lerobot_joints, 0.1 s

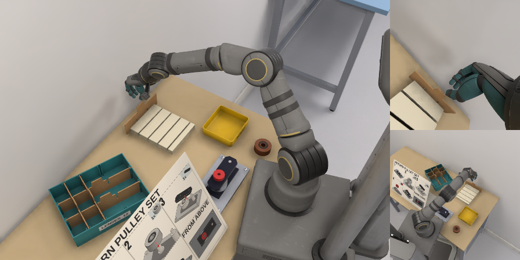R joints 48 45 39 81 -51 31 24, 603 -210 991, -2 -10 -99, 96 -26 0, 12, tips 13 27 104, 18 51 105, 3 51 105. Torso joints 593. Base. Camera 170 670 1981, 16 -62 -77, -96 -27 1
{"j1.pos": 48.3, "j2.pos": 44.7, "j3.pos": 39.5, "j4.pos": 80.7, "j5.pos": -51.4, "j6.pos": 30.9, "j7.pos": 24.2, "grip.pos": 15, "thumb_x.pos": 12.6, "thumb_y.pos": 27.1, "thumb_z.pos": 104.1, "index_x.pos": 18.1, "index_y.pos": 51.5, "index_z.pos": 104.7, "middle_x.pos": 3.1, "middle_y.pos": 51.5, "middle_z.pos": 105.1, "t1.pos": 593.5, "forward.pos": 0.0, "left.pos": 0.0, "turn_left.pos": 0.0}

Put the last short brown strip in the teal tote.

{"j1.pos": 45.8, "j2.pos": 47.2, "j3.pos": 35.1, "j4.pos": 80.5, "j5.pos": -54.0, "j6.pos": 27.9, "j7.pos": 28.1, "grip.pos": 15, "thumb_x.pos": 12.8, "thumb_y.pos": 27.4, "thumb_z.pos": 104.0, "index_x.pos": 18.1, "index_y.pos": 51.5, "index_z.pos": 104.7, "middle_x.pos": 3.1, "middle_y.pos": 51.3, "middle_z.pos": 105.1, "t1.pos": 593.5, "forward.pos": 0.2, "left.pos": 0.0, "turn_left.pos": 0.0}
